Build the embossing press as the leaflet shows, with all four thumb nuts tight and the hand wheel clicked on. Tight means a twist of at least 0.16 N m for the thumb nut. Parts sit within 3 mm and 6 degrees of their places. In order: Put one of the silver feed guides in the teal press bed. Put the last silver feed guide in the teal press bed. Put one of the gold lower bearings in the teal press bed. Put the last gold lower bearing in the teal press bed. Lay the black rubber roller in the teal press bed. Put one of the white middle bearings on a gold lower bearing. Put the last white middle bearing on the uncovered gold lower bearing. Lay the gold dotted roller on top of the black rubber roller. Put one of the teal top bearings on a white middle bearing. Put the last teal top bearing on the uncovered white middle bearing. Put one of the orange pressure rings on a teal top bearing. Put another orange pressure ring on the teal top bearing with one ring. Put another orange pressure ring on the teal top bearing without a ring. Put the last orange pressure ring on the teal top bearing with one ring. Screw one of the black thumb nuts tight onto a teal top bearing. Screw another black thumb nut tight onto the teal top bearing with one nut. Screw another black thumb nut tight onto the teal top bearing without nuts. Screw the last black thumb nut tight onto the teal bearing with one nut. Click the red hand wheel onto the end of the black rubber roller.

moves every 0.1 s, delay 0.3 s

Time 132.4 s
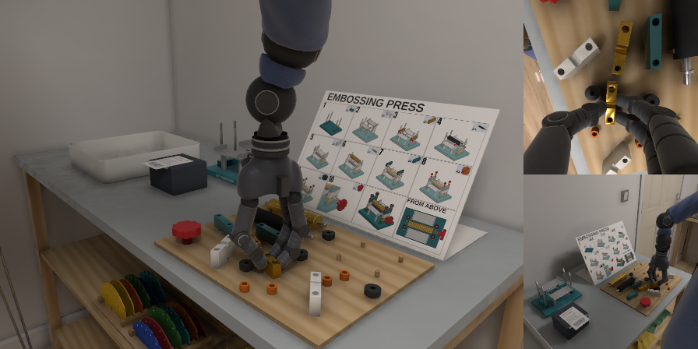C517 R506584417500600500589500546009t500483676i515515678m485515678e507435329

R495472522499484500500
R494474534499483500500
R492478543500484500500e516494537
R491482547500486500500
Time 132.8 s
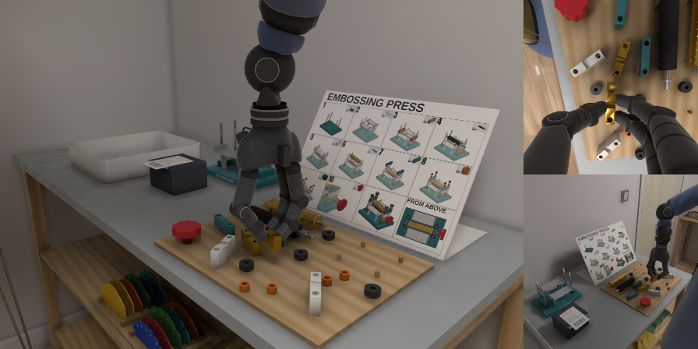C517 R505570424501600500578499563009t500483676i515515678m485515678e508431330

R491485550499487500500
R491488550499487500500
R491489550500486500500e513499548
R491489550500485500500e512495548
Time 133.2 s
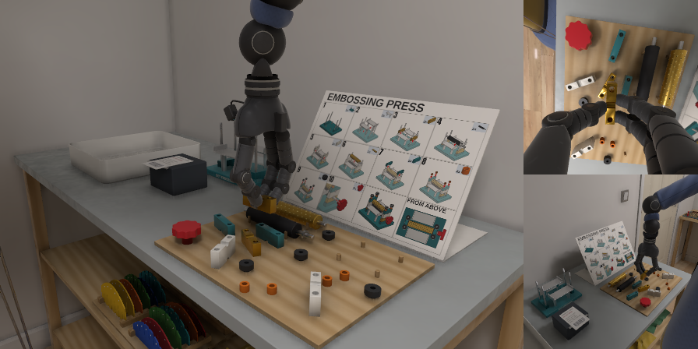C517 R502564443501600500564500577009t500483676i515515678m485515678e516429348

R490490551500485500500e510496548
R490490551501485500500e506499548
R491489550501485500500e504498547
R491490549500484500500e503496549
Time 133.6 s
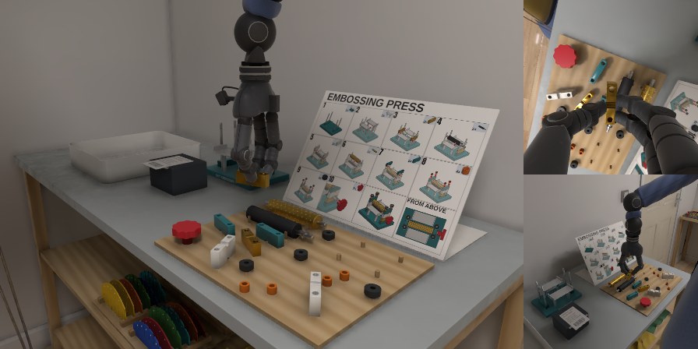C517 R499560465501600500545500589009t500483676i515515678m485515678e521428372

R491489550500484500500e501497549
R491488550501485500500e499495546
R491489551501485500500
R490489550500485500500
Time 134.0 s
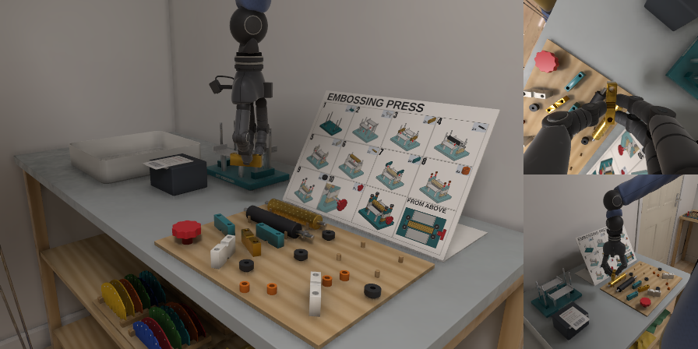C517 R495557487500600500522500597009t500483676i515515678m485515678e523426394

R490489550500485500500
R491490550501485500500e492494546
R491490549501485499500e491493548
R491488549500485499500e488495548
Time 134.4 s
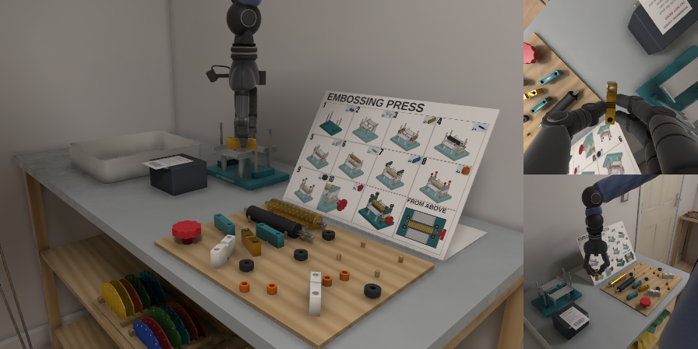C517 R491552513500600500496500600009t500483676i515515678m485515678e520424416

R491488550500485500500e487494547
R491491550501485500500e485497545
R492488552501486500500e482494545
R490491550500487500500e480497547
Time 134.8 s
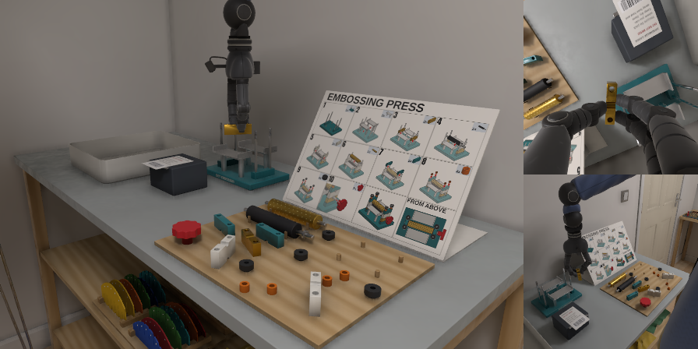C517 R487548535500600499473501596009t500483676i515515678m485515678e515420438

R491490550501488499500e479496544
R491492549501488499500e477498543
R491494547501486499500e476500542
R491499542501485499500e475500539
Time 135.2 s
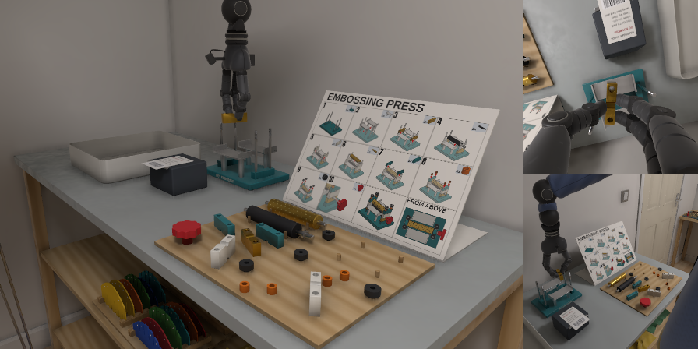C517 R484545555500600499456500590009t500483676i515515678m485515678e505418458

R494506527501486500500
R497509514501488500500
R498507504
R499501500501498499500
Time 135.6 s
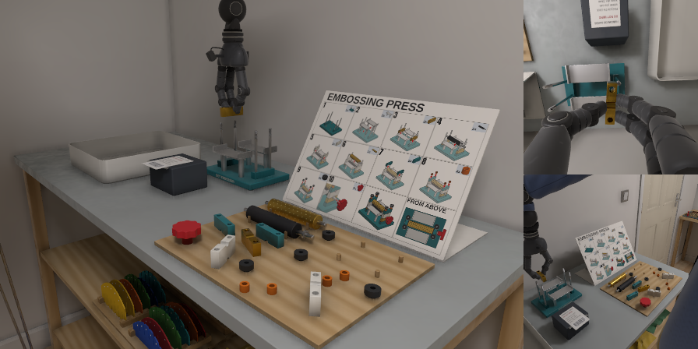C517 R481546573500600500436500577009t500483676i515515678m485515678e495417474

hold
hold
hold
R496499500500501500500
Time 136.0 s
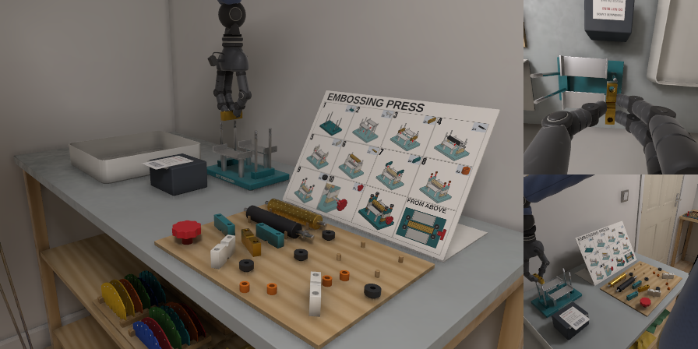C517 R481548574500600500433500574009t500483676i515515678m485515678e495418475

R494500500
R494500500499501500500
R494500500
R494501500
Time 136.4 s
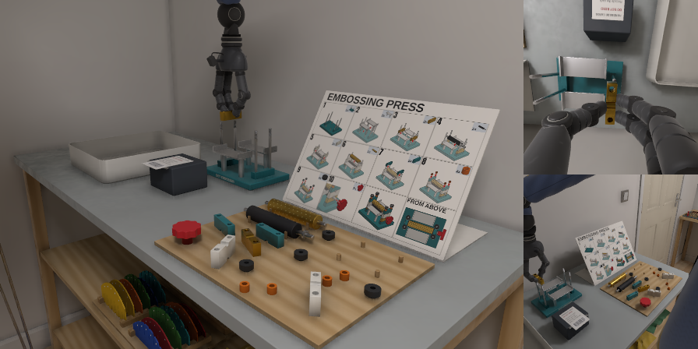C517 R480548574500600500433500575009t500483676i515515678m485515678e495418475

R496503500
R498504500
R499504500
R498504499
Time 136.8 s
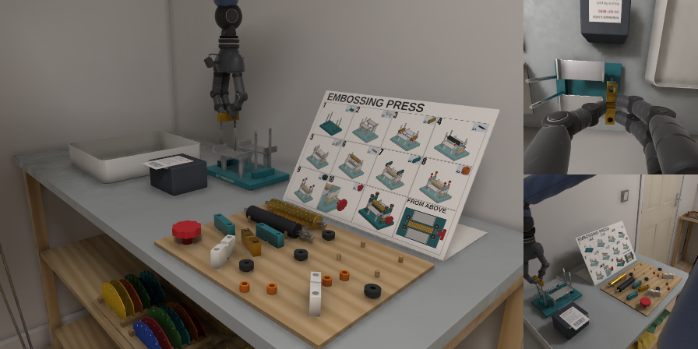C517 R478550574500600500434500575009t500483676i515515678m485515678e494419476

R498504499
R499504500
R499504500
R498503500t500528486m500477489
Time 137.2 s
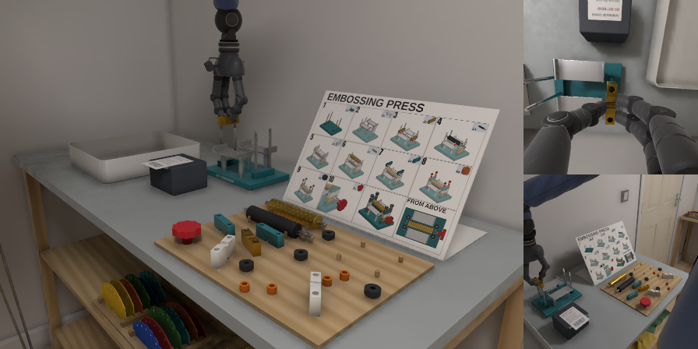C517 R478552574500600500434500575009t500483676i515515678m485515678e494421476

R499503500
R499503500
R499504500
R499503500
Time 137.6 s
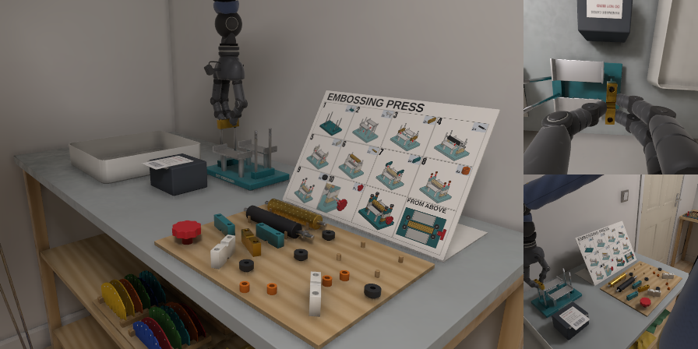C517 R479555574500600500434500575009t500483676i515515678m485515678e493423477

R499498500
hold
hold
hold
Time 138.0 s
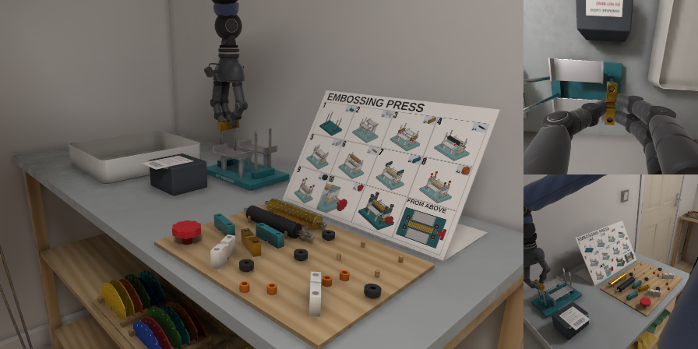C517 R479555574500600500434500575009t500483676i515515678m485515677e493423477

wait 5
R499499501
R498499501
R498499500
hold
R498500499
